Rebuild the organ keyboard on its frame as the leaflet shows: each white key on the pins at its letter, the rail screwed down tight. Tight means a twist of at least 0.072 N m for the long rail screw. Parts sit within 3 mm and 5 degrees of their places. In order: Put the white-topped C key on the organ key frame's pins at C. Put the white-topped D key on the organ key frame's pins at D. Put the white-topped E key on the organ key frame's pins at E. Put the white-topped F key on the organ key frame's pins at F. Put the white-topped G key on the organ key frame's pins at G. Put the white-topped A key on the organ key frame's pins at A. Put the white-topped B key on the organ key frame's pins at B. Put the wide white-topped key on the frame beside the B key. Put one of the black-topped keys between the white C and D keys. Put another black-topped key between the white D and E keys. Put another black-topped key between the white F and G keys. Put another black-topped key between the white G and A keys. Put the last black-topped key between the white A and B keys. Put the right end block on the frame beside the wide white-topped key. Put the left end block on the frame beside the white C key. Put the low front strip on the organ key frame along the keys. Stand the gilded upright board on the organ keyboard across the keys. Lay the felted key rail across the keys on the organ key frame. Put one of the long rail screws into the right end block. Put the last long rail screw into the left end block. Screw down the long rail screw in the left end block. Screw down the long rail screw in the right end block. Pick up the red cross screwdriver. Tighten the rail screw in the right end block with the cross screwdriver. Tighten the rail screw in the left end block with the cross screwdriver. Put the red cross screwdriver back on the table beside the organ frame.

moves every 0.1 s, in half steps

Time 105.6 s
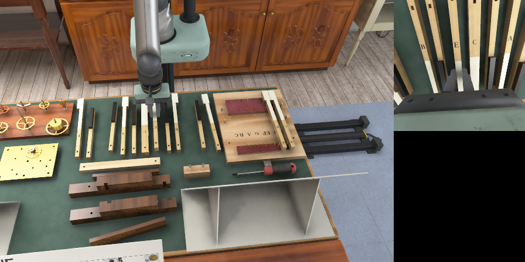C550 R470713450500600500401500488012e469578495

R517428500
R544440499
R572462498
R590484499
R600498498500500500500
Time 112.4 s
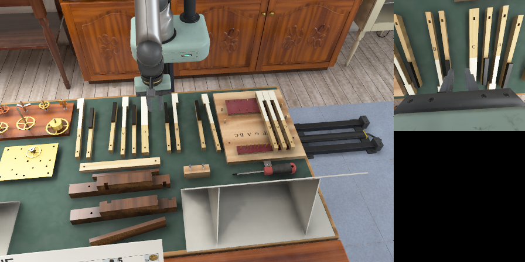C550 R469703446500600500401500485024e467574502

R393500497
R393502497
R393502497
R393500497500498500500
R393500497
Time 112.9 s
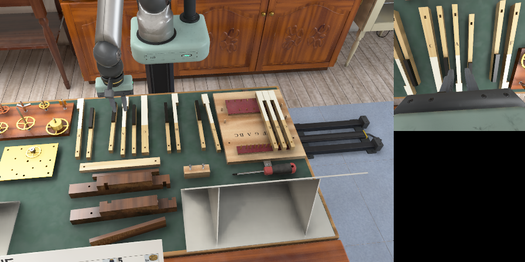C550 R439703444500600500401500485024e454575500

R393502500
R393502497
R394500495
R409510498
R430526500
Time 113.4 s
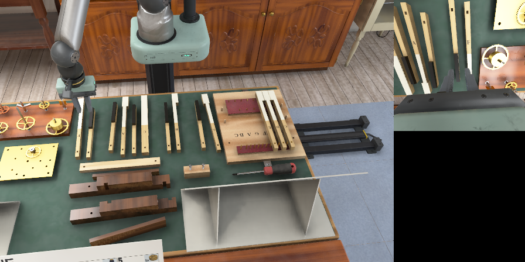C550 R410705444500600500401500485024e440580498

R457532499
R481532499
R496522499
R500508500500498500500
hold
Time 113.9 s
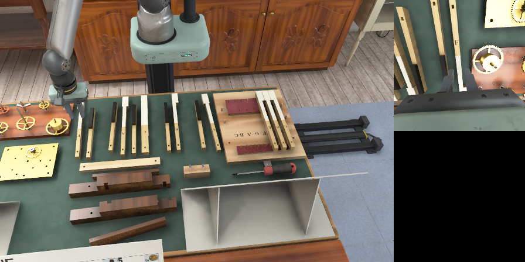C550 R404711443500600500401500484024e435584494

hold
R501500498
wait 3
R501500498
hold
hold
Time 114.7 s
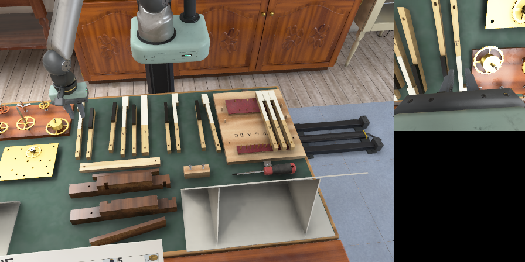C550 R405711443500600500401500484024e435584494

R500508500
R500516500
R500528500
R500534500
R500530500
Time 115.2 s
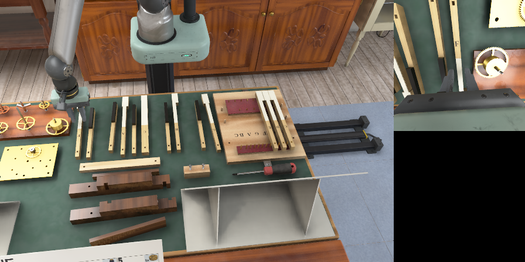C550 R405717443500600500401500484024e434587491

R500520500
R500510500
hold
hold
R500500500500500500476
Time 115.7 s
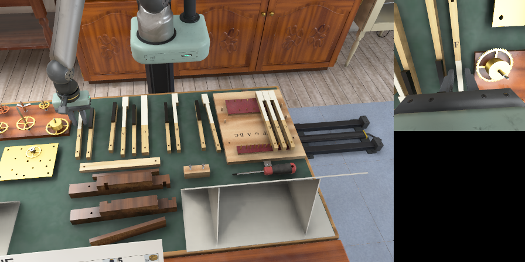C550 R405719443500600500401500484024e433589490

hold
hold
hold
R500498500
R500486500
R500470500
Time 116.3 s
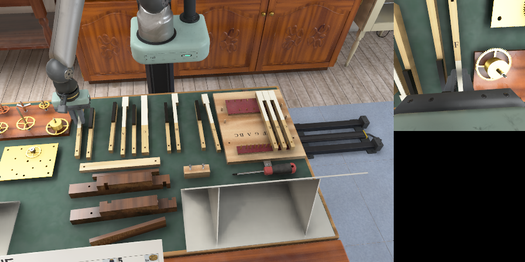C550 R405717443500600500401500484012e433588491

R504444501
R510426500
R533432501
R559450502
R585474503500502500500
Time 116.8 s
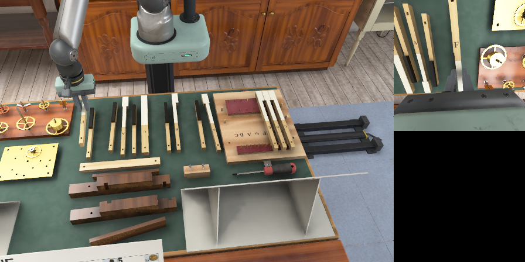C550 R415701443500600500401500484012e441579499

R600492503
R605500502
R607500503
R607500503
R608500501
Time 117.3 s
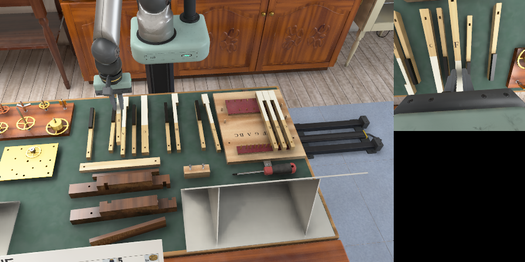C550 R444701444500600500401500485012e455574502

R605500502500502500500
R607500503
R607500503
R605500502
R605500502
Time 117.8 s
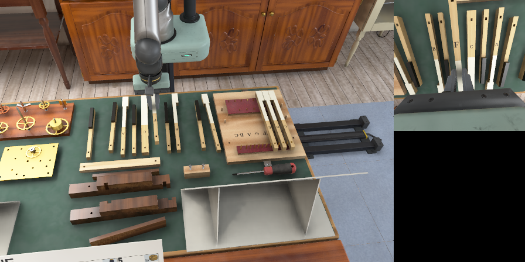C550 R474701446500600500401500486012e468573503

R607500503
R607500503
R605500502500502500500
R605502502
R608502501
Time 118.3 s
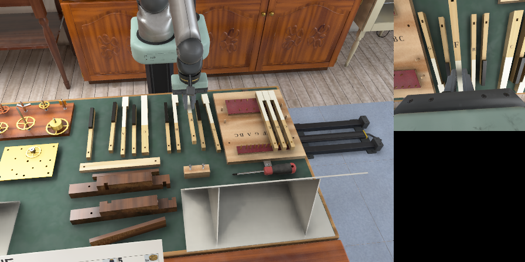C550 R504702447499600500401499487012e481575503

R608500501
R607500503
R605500502
R607500503501502498500
R607500503
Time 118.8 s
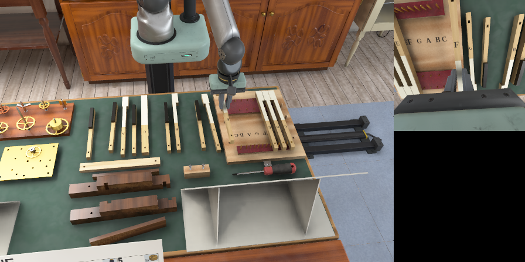C550 R534702448500600500401500488012e495579501

R607500503
R605500502
R603502502
R591504502
R574508502500502500500
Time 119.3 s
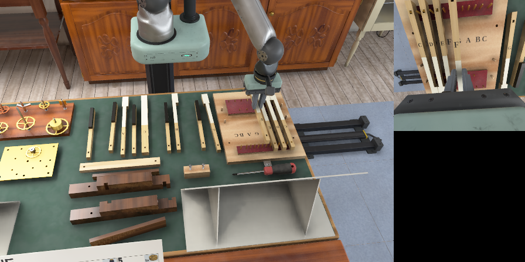C550 R561702449500600500401500488012e509588500

R543516501
R519522501498500499500
R504514501
R500506500
hold
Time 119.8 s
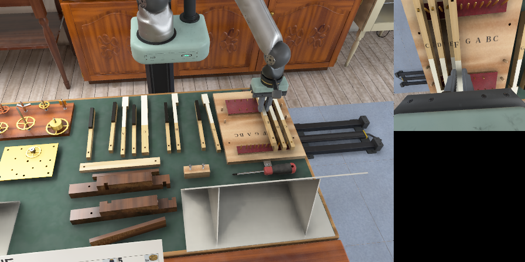C550 R565706449500600500401500488012e514591499

hold
hold
R498504499
R498508499
R498510499
R497510501
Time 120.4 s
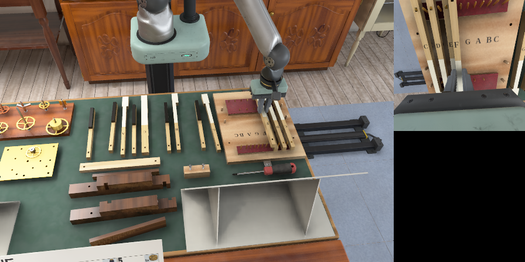C550 R565708449500600500401500488012e514592498

R499512502
R500512500
R500512500
R500510500
R500510500
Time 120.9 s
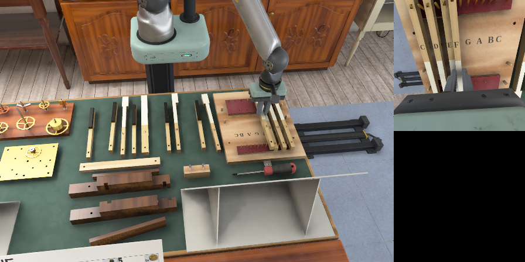C550 R565711449500600500401500488012e515594497

R500508500
R500504500
hold
hold
R500500500500500500514
R500500500500500500504
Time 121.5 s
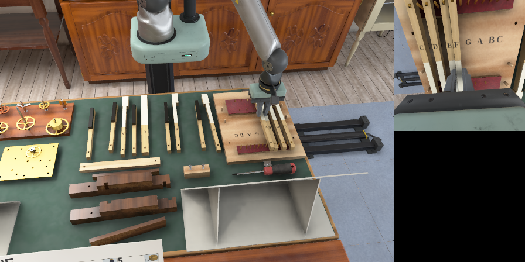C550 R565712449500600500401500488025e515594497

hold
hold
R500494500
R500482500
R493470500500500500508
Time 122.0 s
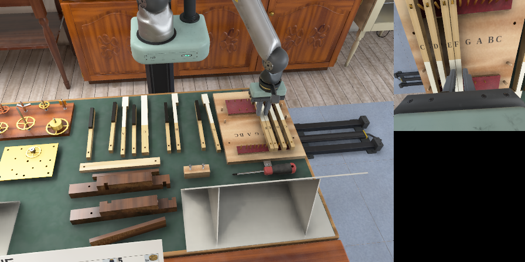C550 R565710449500600500401500488016e515593497

R477460501
R454464503
R426480505500498500500
R408496507500496500500
R398502508500496500500
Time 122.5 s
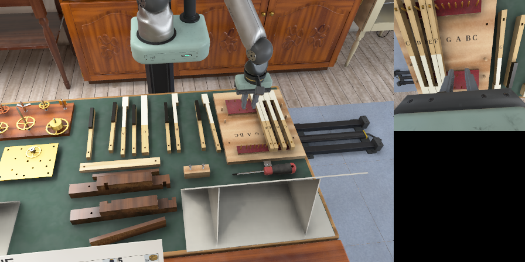C550 R549703450500600499401500487024e504584501

R396504506502496501500
R396502506
R408508507500498500500
R426524505
R452534503502498501500
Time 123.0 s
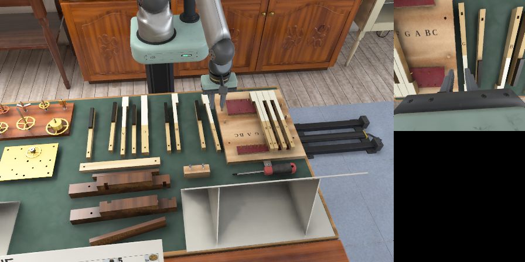C550 R523706451501600500401500484024e492578501

R477532501
R492524502
R497512501
hold
hold
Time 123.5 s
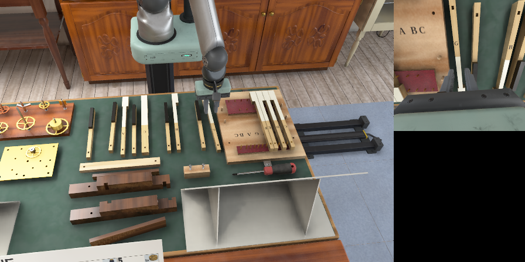C550 R520711452500600500401500484024e492580498

R503508499
R502518501
R500530500
R499536502
R502532501
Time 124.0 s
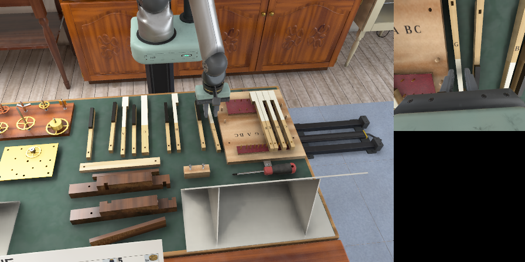C550 R520717452500600500401500484024e494584495

R502520501
R500510500
hold
hold
R500500500500500500476
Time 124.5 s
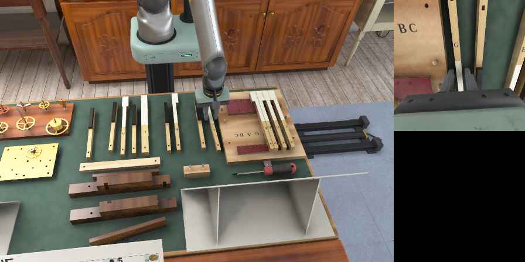C550 R520720452500600500401500484024e495585493

hold
hold
hold
R500498500
R500488500
R500472500
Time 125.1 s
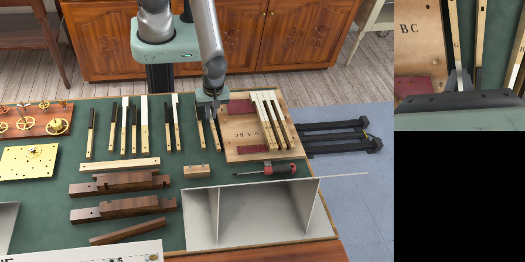C550 R520718452500600500401500484012e495585494

R503448499
R507428500
R528432498
R552450495500502500500
R579474491
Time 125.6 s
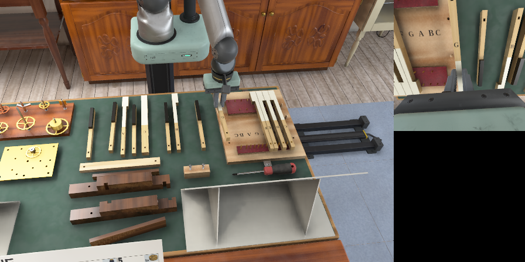C550 R529703451500600500401500485012e493578502

R594492490500504500500
R602502490
R600504488500504500500
R586506491
R568510493498502499500
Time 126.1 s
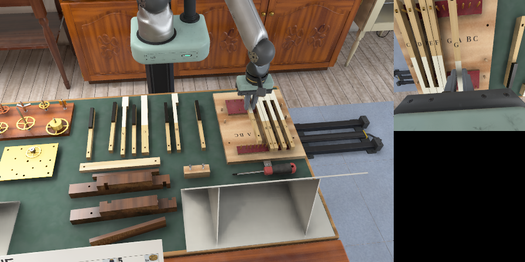C550 R555703449499600500401499488012e507586500

R539516496
R517522497
R504516498
hold
hold
hold
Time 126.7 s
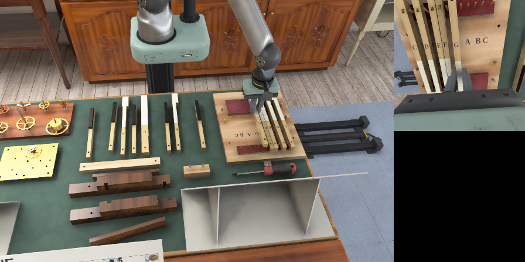C550 R558707448500600500401500488012e511590498

hold
R500502500
R499506502
R499510502
R500512500
R500512500
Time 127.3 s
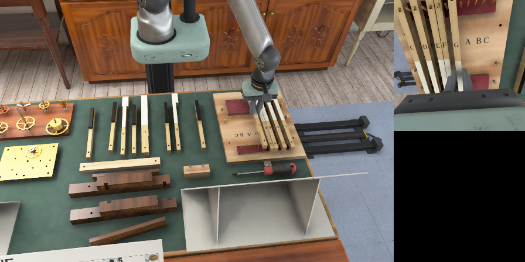C550 R558709448500600500401500488012e511590497

R500510500
R500510500
R500512500
R500512500
R500510500
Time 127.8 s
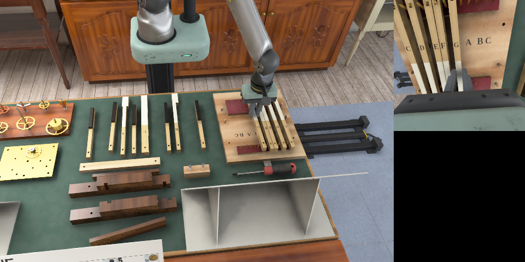C550 R558712448500600500401500488012e512592496

R500510500
R500510500
R500506500
hold
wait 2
R500502500500500500515
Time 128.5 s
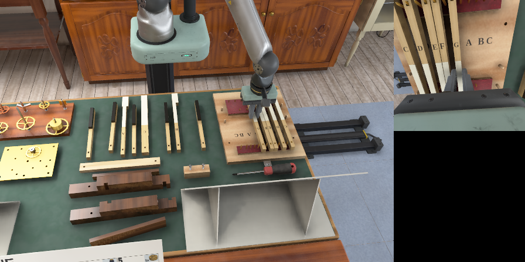C550 R558714448500600500401500488012e513593496

R500502500500500500504
hold
hold
hold
R500490500
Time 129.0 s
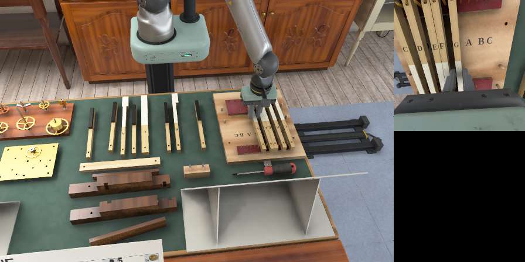C550 R558714448500600500401500488016e513593496

R500478500
R493462500
R483448500500500500508
R458454501
R430476500
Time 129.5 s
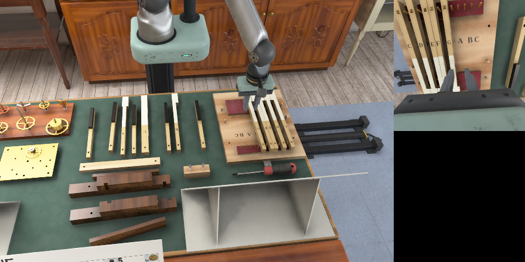C550 R551703448500600500401500488024e507586499

R407494497
R398500500
R393500500
R393500500
R393502500
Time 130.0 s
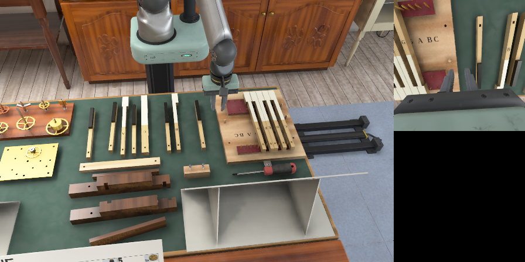C550 R523703448500600500401500488024e493579501

R393502500
R392500499500502500500
R393500500
R395500498
R393502500
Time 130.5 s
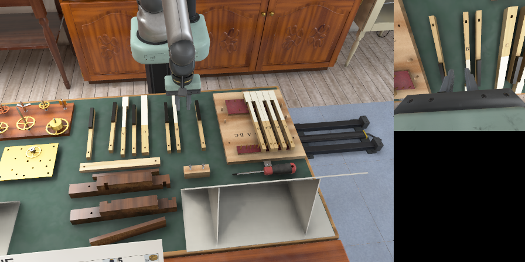C550 R493703447500600500401500489024e479575502

R393502500
R393500500
R393500500
R393502500
R395502498
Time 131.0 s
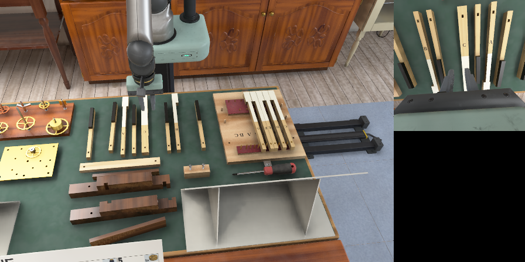C550 R463704446500600500401500489024e465573502

R395500498
R407510502
R427524501
R455532498
R479532498
